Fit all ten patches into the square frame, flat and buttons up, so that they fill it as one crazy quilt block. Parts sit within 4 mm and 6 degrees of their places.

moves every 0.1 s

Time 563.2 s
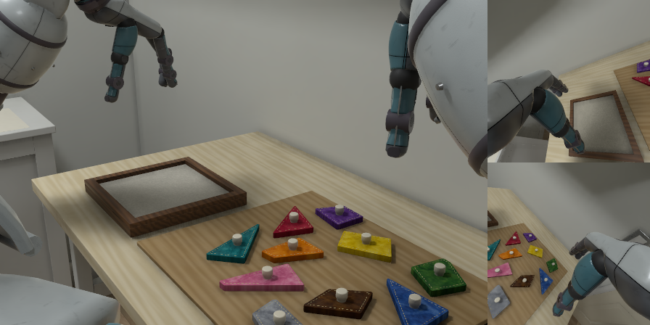C521 R548544400500600500560500580119t521487652i530630654m506630655e562564297 L452558510500600500440500420119t521513652i530370654m506370654e356584492

hold
B499498500
B497492500
B494483500
B491475500
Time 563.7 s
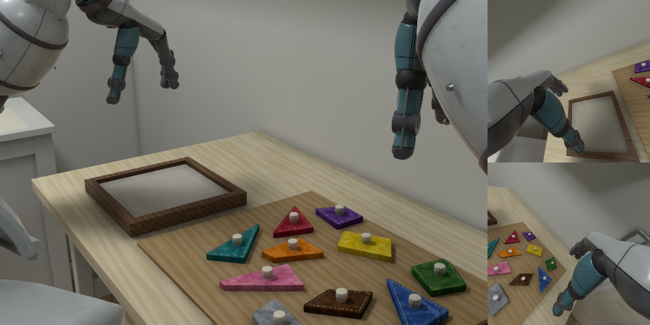C521 R550544397500600500560500580119t521487652i530630654m506630655e564564295 L453558507500600500440500420119t521513652i530370654m506370654e357584490

B488470500
B487467500
B488467500
B489470500
B491476500
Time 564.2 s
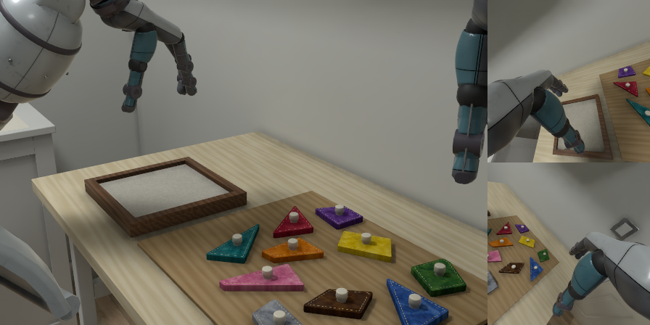C521 R560544382500600501560500580119t521487652i530630654m506630655e573564280 L463558492500600500440500420119t521513652i530370654m506370654e366584475

B493483500
B497491500
hold
hold
hold
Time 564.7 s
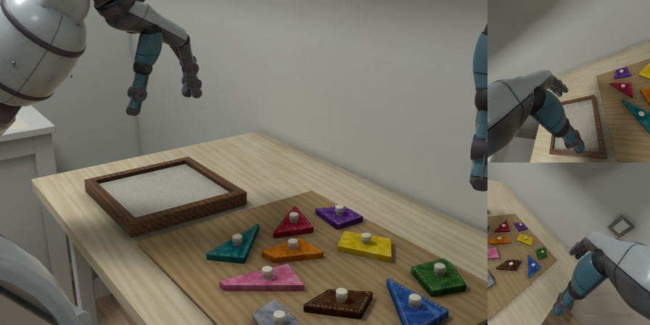C521 R562544379500600500560500580119t521487652i530630654m506630655e575564276 L465558489500600500440500420119t521513652i530370654m506370654e369584471

hold
hold
hold
hold
hold
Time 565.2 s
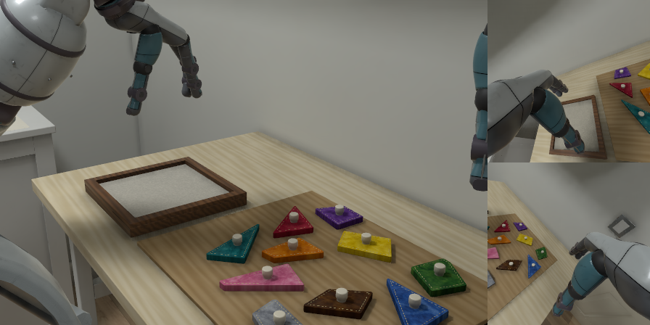C521 R562544379500600500560500580119t521487652i530630654m506630655e575564276 L465558489500600500440500420119t521513652i530370654m506370654e369584471

Le497497501
Le486487503
Le477477505
Le473471505
Le473471504
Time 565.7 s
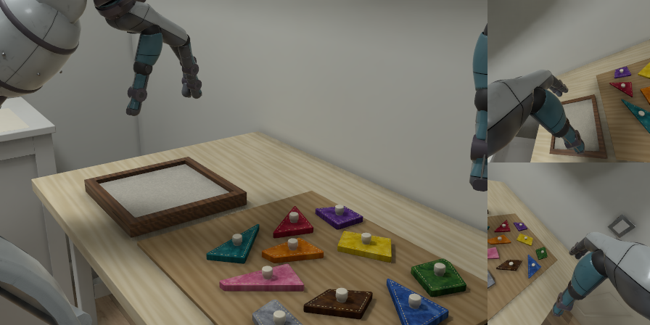C521 R562544379500600500560500580119t521487652i530630654m506630655e575564276 L465558489499600500440500420119t521513652i530370654m506370654e362577473

Le474470502
Le475470501
Le477470500
Le478471500
Le480471499
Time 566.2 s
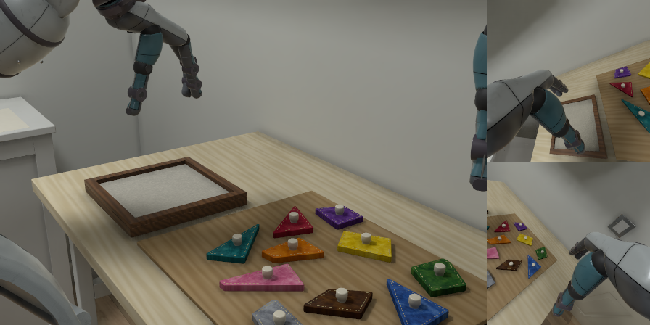C521 R562544379500600500560500580119t521487652i530630654m506630655e575564276 L465558489499600500440500420119t521513652i530370654m506370654e350562474

Le481470498
Le482471497
Le485473497
Le485473496
Le487474496
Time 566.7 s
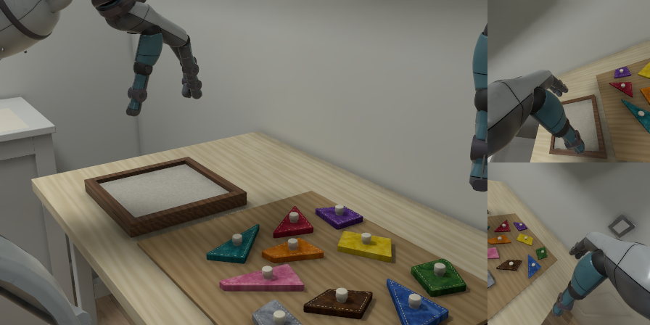C521 R562544379500600500560500580119t521487652i530630654m506630655e575564276 L465558489500600500440500420119t521513652i530370654m506370654e343547473

Le487472495
Le488474495
Le490475495
hold
hold
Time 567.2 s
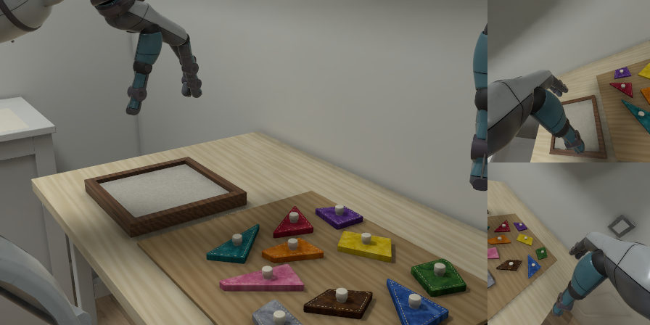C521 R562544379500600500560500580119t521487652i530630654m506630655e575564276 L465558489500600500440500420119t521514652i530370654m506370654e338535470

hold
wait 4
Li501500500m501500500
Li503500500m502500500
Lm503500500
Li503499500
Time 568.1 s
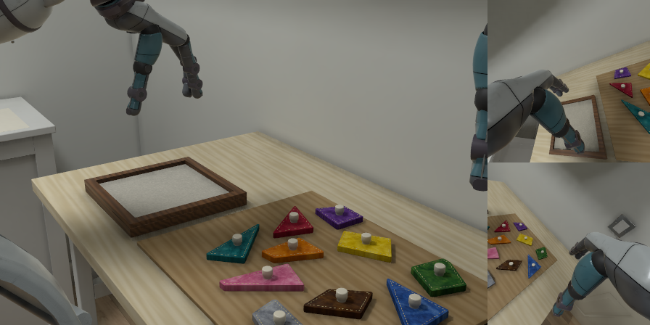C521 R562544379500600500560500580119t521487652i530630654m506630655e575564276 L465558489500600500440500420119t521514652i532371654m507370654e338536471

hold
hold
hold
R504500495500501500500e499496490 L503507497500501500500t500499500i500504501m500501500
R508500489500503500500e498491477 L506515494500502500500t500496501i500507501m500505500
R514499480500505500500e495482462 L511525488500504500500t500493501i500510501m500508500
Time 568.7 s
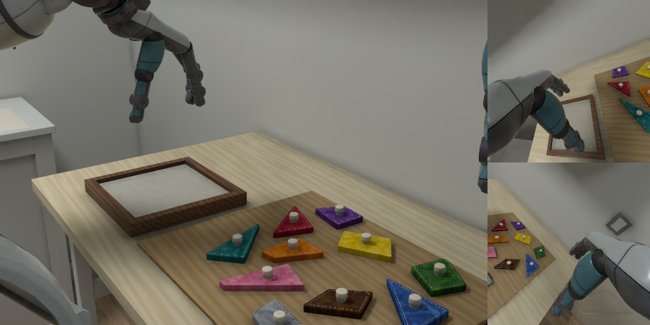C521 R564544376500600500562500578119t521487652i530630654m506630655e575562272 L467562487500600500439500421117t521511652i534376655m509373654e338537471

R518499475500506500500e492478453 L515531484500505500500t500491501i500510500m500510500
R521498471501507500500e489480452 L520541479500506500500t500489501i500510500m500511500e509511503
R521500471501508500500e488488458 L524549474500508500500t500489500i500510500m500511500
R518501475500507500500e489490465 L530546467500510500500t500489500i500510500m500511500
R514502480500505500500e490491474 L535537460500512500500t500489500i500511500m500511500
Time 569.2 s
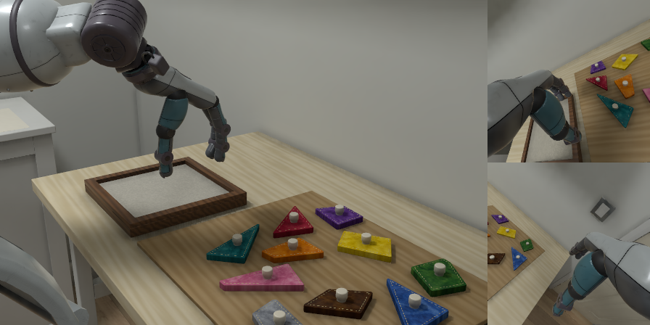C521 R573544363500600500571500571119t521487652i530630654m506630655e570554251 L479583474500600500428500430084t522495653i534392655m509390654e344543473

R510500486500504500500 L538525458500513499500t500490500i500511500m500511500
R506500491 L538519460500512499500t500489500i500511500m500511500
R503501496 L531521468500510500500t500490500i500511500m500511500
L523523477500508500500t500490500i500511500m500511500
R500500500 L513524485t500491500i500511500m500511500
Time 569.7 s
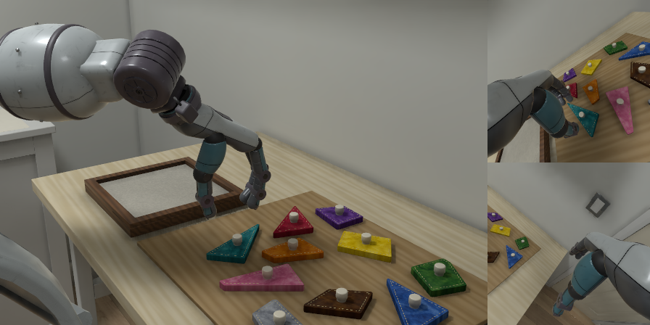C521 R576544360500600500573500569119t521487652i530630654m506630655e568552246 L494594457499600501417500444051t522480653i534409655m509407654e361549476

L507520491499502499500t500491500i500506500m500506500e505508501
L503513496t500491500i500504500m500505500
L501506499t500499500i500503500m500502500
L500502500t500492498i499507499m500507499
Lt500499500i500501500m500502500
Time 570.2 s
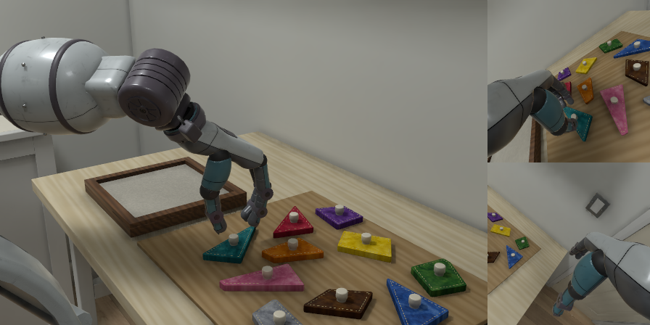C521 R575544360500600501573500569119t521487652i530630654m506630655e568552246 L495599456500600500416500445036t522472653i534417655m509414654e362551476

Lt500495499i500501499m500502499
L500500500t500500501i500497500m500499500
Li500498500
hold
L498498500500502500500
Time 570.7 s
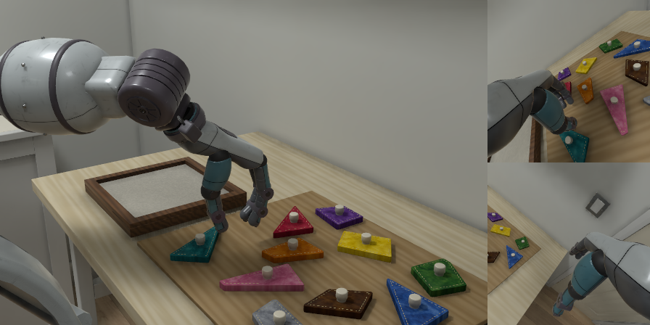C521 R575544360500600500573500569119t521487652i530630654m506630655e568552246 L495599456500600500416500445033t522469653i533416654m509415654e362551476

L496494500500505500500
L491493500500509500500
L485495500500514500500
L480498500500518500500
L478499500500522500500
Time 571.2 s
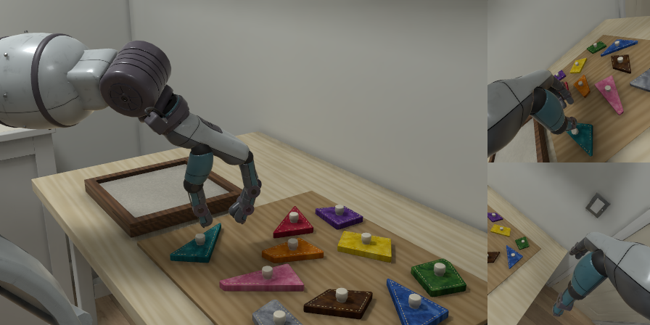C521 R575544360500600501573500569119t521487652i530630654m506630655e568552246 L489597456500600501406500465033t522469654i533415654m509415654e354551475

L479499500500521500500e470499494
L482500501499519500500e474499495
Re499499499 L486502501499515500500e480500496
L490506501499512500500
L494505501499507500500
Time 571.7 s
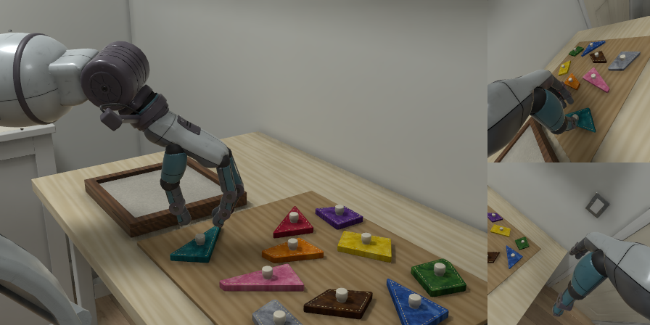C521 R575544360500600501573500569119t521487652i530630654m506630655e568552246 L481598456500600501400500493033t522469654i533415654m509415654e342551473

L497505500
L499502500500501500500
L500501500
hold
hold
L500504501t500497499i500501500m500501500
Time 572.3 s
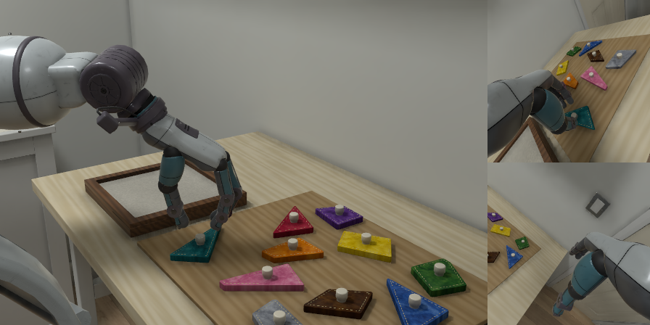C521 R575544360500600500573500569119t521487652i530630654m506630655e568552246 L481599456500600500400500495033t522469654i533415654m509415654e342552472

L500509501t500494499i500504500m500504500
L499513501t500495500
L500515500i500504500m500504500
L500513500t500498500i500504500m500504500
L500510500t500496500i500504500m500504500
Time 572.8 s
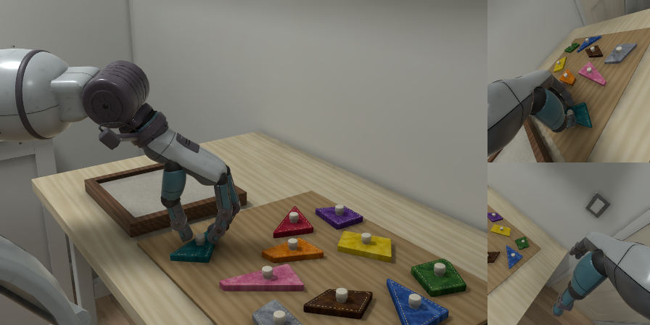C521 R575544360500600500573500569119t521487652i530630654m506630655e568552246 L480605456500600500400500494021t522463653i533421654m509421654e341555472

L500506501i500504500m500504500
Lt500496500i500504500m500504500
Lt499496500i500504500m500504500
Lt499496500i500505500m500504500
Lt500496500i500505500m500504500
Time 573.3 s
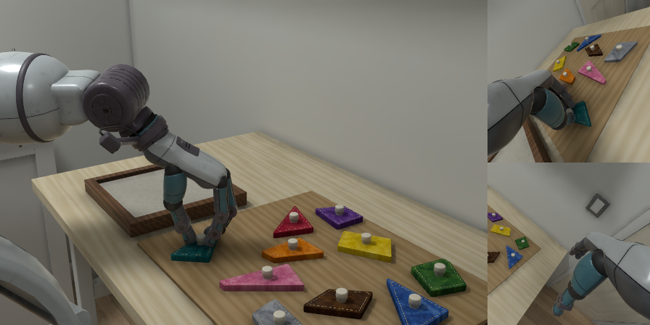C521 R575544360500600501573500569119t521487652i530630654m506630655e568552246 L480606456500600500400500494010t521457653i533428655m509427654e341556472

Lt500501500i500505500m500504500
Li500505500m500501500
Li500505500m500499500
Lt500496500i500500499m501500500
Lt500493498i500500499m500502499
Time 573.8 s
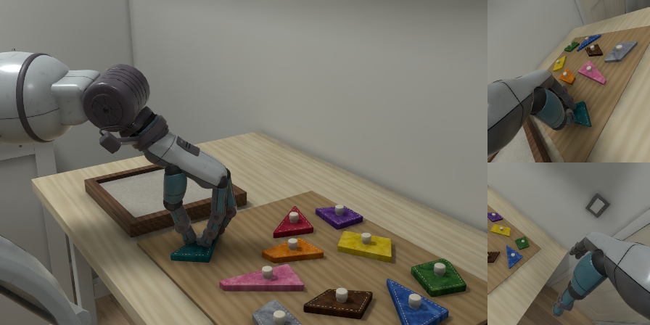C521 R575544360500600500573500569119t521487652i530630654m506630655e568552246 L480606456500600500400500494008t521458654i534432654m509428654e341556472

hold
L500496500t501495499
L500489500t500497500i499502500
L500479504500498500500e501489501
L501472512500495500500t500497499e501485501
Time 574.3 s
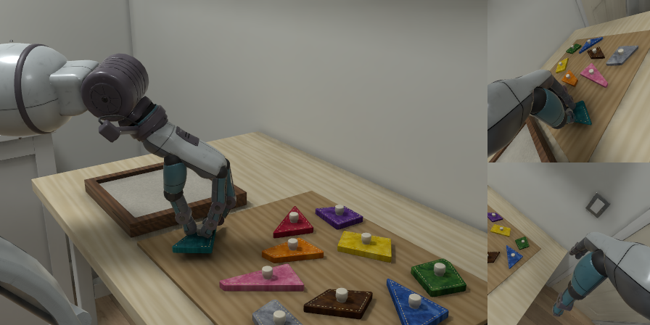C521 R575544360500600500573500569119t521487652i530630654m506630655e568552246 L480601457500600500400500493006t522456654i533431655m509428654e341554472

L502470528500490500500e501485500
L503474547500484500500e501488500
L502483561500479500500e504493501
L501493567500476500500e506497502
L501497567500475500500t500496499e507497502
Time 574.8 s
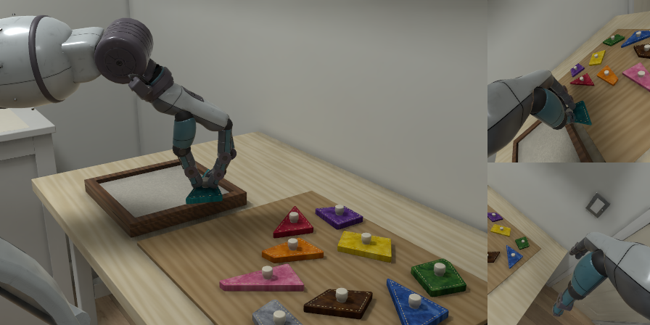C521 R575544360500600500573500569119t521487652i530630654m506630655e568552246 L482591484500600499408500461006t522456653i533431655m509428654e342549473

L499499564501476500500t500495499i500502499m500503499e508497502
L498501557501479500500e509498502
L498506548501482500500e508501502
L500509535501487500500
L500514521502492500500
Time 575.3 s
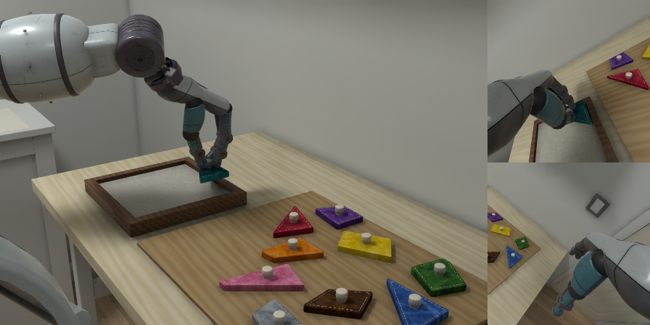C521 R575544360500600500573500569119t521487652i530630654m506630655e568552246 L481593508500600499424500435006t522456653i534432654m509429654e347548474

L500512510502496500500
L500508503
hold
L501501500
hold
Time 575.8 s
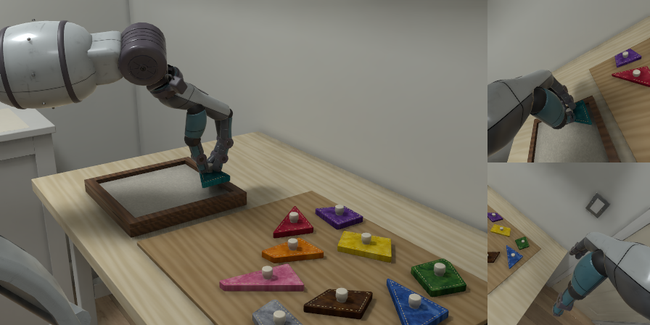C521 R575544360500600501573500569119t521487652i530630654m506630655e568552246 L481596510500600500425501433006t522456653i534432654m509429654e348550474

hold
hold
L499505498500502500500
L499511497500504500500
L500514498
L501513499499502500500
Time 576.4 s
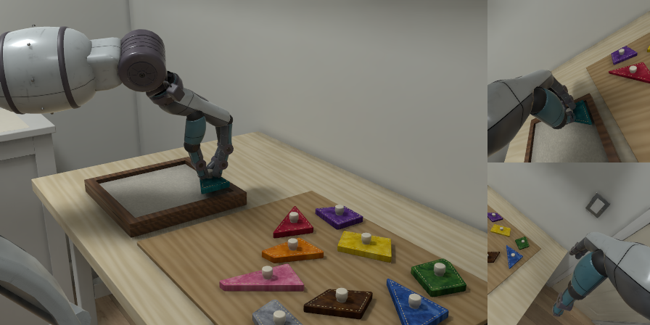C521 R575544360500600501573500569119t521487652i530630654m506630655e568552246 L481599509500600501423501436006t522456653i534432654m509429654e347552474

L502509500
L502506500
L503503499
L504503498
L504503499
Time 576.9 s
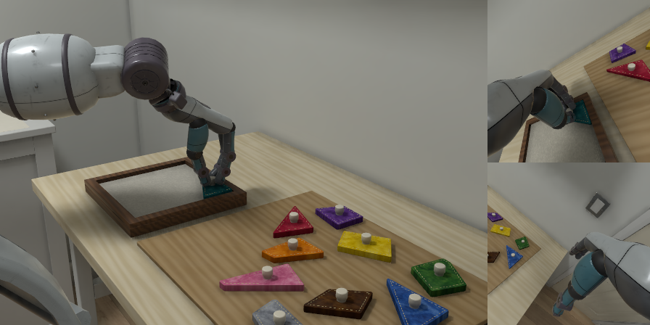C521 R575544360500600500573500569119t521487652i530630654m506630655e568552246 L483602508500600500422500437006t522456653i534432654m509429654e348553474

L503504500
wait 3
Lt500497499i500501500m500502500
L500500499t500499500i500501500m500501500
Lt500501500i500499500m500499500
hold
Lt500501500i500498500m500499500
L500499499t500501500i500498500m500499500
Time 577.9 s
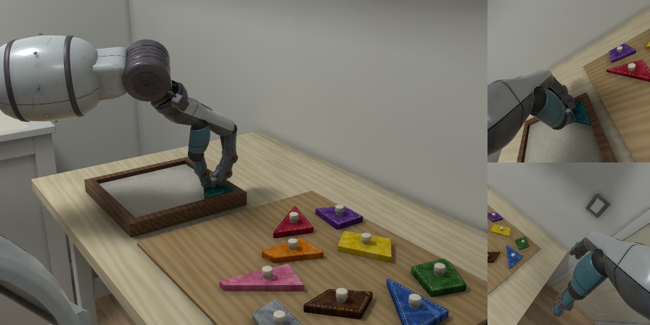C521 R575544360500600500573500569119t521487652i530630654m506630655e568552246 L483603508500600500423500437008t521458653i534431654m509427655e349553474

L501493499t500503500i500496500m500497500e500493500
L502485499t500507500i500491500m500492500
L510477492t500509499i500488500m500488499
L520476483t501509500i500488501m500490500
L534482470501499500500i500492500m500495500
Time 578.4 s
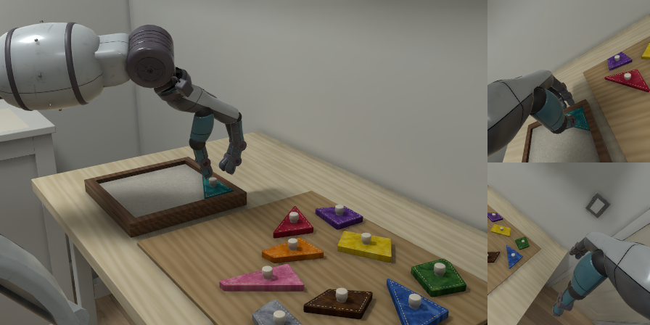C521 R575544360500600500573500569119t521487652i530630654m506630655e568552246 L487595505501600500422500437029t521466653i534419654m509416654e352550475

L544491462500497501500e541492506
L550497456500497501500t500501500i500499500e549493505
L551499456500497500500e551494503
L547504457500497500500e550498501
L542507462e545501500
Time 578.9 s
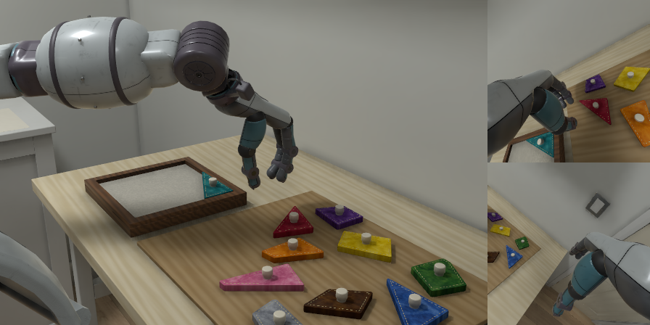C521 R575544359500600500573500569119t521487652i530630654m506630655e568552246 L508593486500600500425500433034t522469653i534415655m509415654e375547477

L532511471501498500500e534504499
L522514481e524506498
L510513490e511506499
L503509496
hold
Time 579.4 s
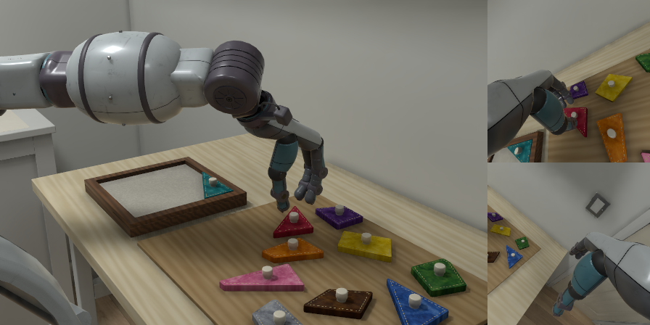C521 R575544359500600500573500569119t521487652i530630654m506630655e568552246 L520599475500600501427500432034t522469653i534415655m509415654e386549476

hold
hold
hold
L500503501t500496500i500504500m500503500
L500507501t500495500i500506500m500505500
L500512501t500495500
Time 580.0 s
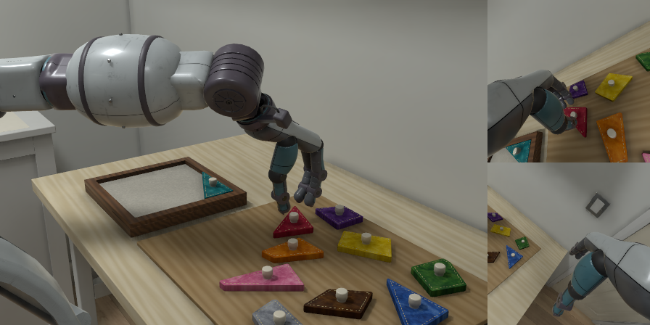C521 R575544359500600501573500569119t521487652i530630654m506630655e568552246 L520600475500600501427500432028t522466653i534418655m509417654e386550476

L500513500t500496500i500506500m500505500
L500512500t500496500i500506500m500505500
L501509500t500496500i500506500m500505500
L501506500t500496500i500506500m500505500
Lt499496500i500506500m500505500
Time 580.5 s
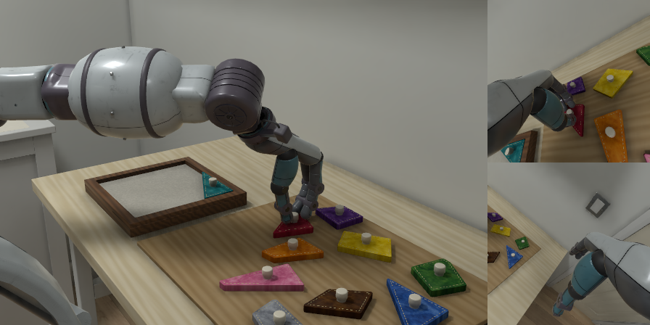C521 R575544360500600500573500569119t521487652i530630654m506630655e568552246 L520605476500600500427500432015t522461653i534426655m509424654e386553476

Lt499496500i500506500m500505500
Lt500495500i500506500m500505500
Lt500499500m500501500
Lt500496499i499502499m500501499
Lm500501498
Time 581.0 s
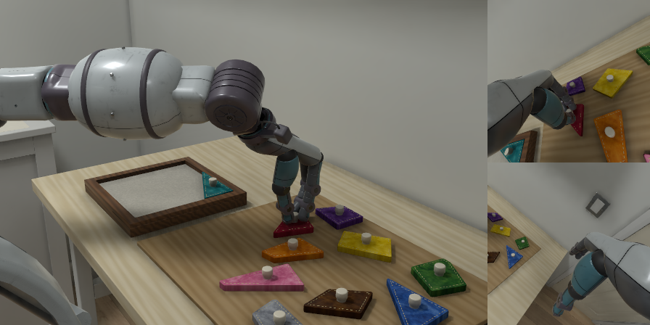C521 R575544360500600501573500569119t521487652i530630654m506630655e568552246 L520606475500600501427500432007t521458654i534433655m509428655e386553476

Lt500494499i500502499m500504499
hold
hold
hold
L499493500
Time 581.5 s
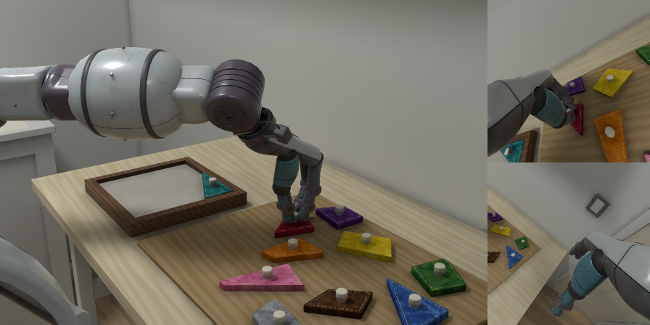C521 R575544360500600500573500569119t521487652i530630654m506630655e568552246 L520606475500600501427500432005t521456654i534434655m509428655e386553476

L498485500e499490500
L494474502500503500500e491485501
L486470503500508500500e480485502
L469471507499517500500e460490502
L455477509499525500500e442496501
